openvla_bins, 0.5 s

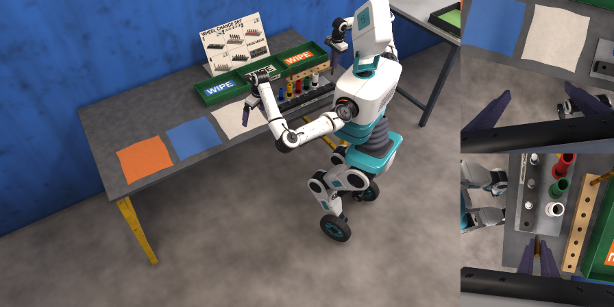R 597 -510 2101, 8 64 76, -47 -65 60, 13. L 115 -186 1794, -7 54 84, 64 -61 46, 128. Base. Camera 2264, -8 -65 -76

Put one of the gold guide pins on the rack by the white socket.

124 168 121 128 128 128 0 128 128 128 128 128 128 255 128 128 128
